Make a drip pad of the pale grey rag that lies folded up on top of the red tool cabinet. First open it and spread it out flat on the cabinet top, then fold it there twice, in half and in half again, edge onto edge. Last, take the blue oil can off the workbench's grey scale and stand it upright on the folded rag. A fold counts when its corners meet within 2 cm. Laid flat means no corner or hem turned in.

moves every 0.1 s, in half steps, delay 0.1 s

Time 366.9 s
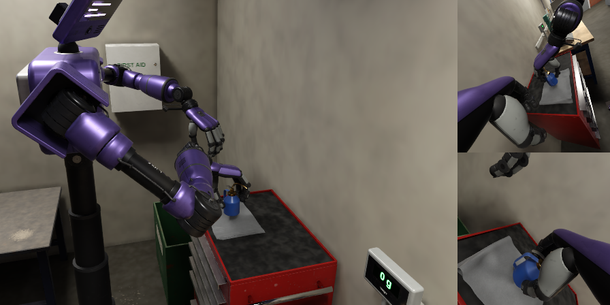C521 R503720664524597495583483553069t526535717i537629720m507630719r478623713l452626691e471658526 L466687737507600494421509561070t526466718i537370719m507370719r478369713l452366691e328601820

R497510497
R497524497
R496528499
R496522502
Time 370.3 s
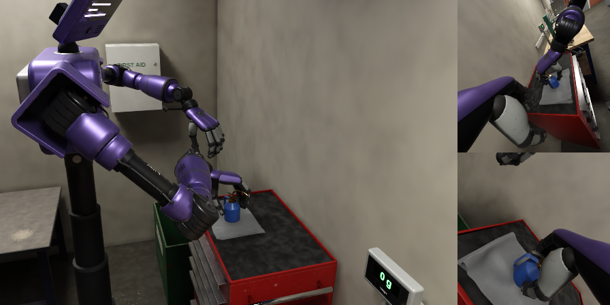C521 R503728663524597495583483553077t526531718i537633720m507634720r478627713l452630691e469661526 L466687737507600494421509561070t526466718i537370719m507370719r478369713l452366691e328601820

Rt500483500i500518500m500519500r500519500l500524500
Rt500485500m500515500r500520500l501515501
Rm500507500
Rl501502500
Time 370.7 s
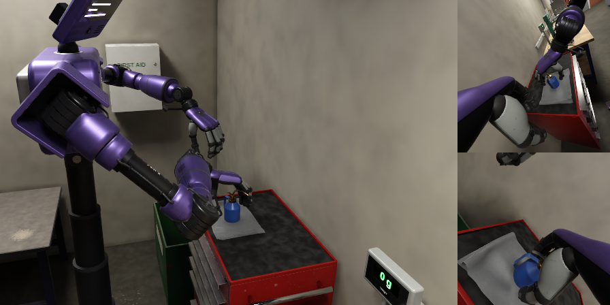C521 R503728663524597495583483553111t526514718i537651720m506651720r478650713l452651692e469661526 L466687737507600494421509561070t526466718i537370719m507370719r478369713l452366691e328601820

Rl500505499
hold
Rl499502500
hold
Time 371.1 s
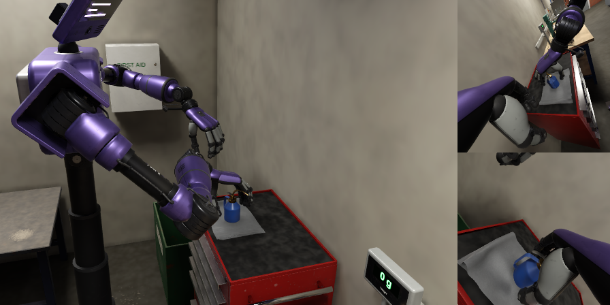C521 R503728663524597495583483553112t526513718i537651720m506651720r478651713l452656691e469661526 L466687737507600494421509561070t526466718i537370719m507370719r478369713l452366691e328601820

hold
R497470500
R496440499
R497422500e524470515
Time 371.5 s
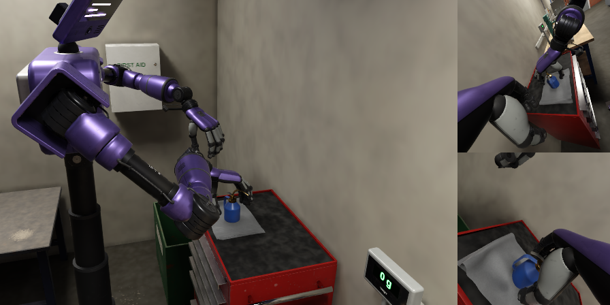C521 R503722663524597495583482553112t526513718i537651720m506651720r478651713l452656691e470660526 L466687737506600494421509561070t526466718i537370719m507370719r478369713l452366691e328601820

R497424500e527468518
R497422500e526468519
R497422500e524468521
R498420499e523468519
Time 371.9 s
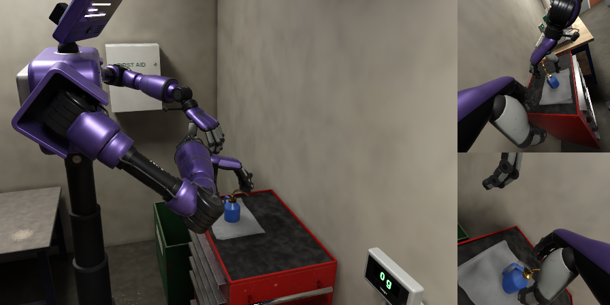C521 R503705664524597496583482553112t526513718i537651720m506651720r478651713l452656691e475654528 L466687737506600494421509561070t526466718i537370719m507370719r478369713l452366691e328601820

R495422493e523468516
R488420480e522470505
R480420462e521470491
R470424446e516474477
